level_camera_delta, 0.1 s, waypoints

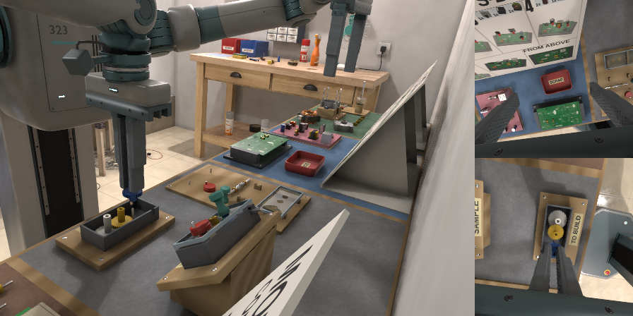R -152 252 486, 0 100 0, -86 0 51, 10. L 243 81 782, 0 100 0, -57 0 -82, 128. Camera 342, 3 38 93, 100 -8 0

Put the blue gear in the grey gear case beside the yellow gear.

R499501499499500501490 L501501501500500500500
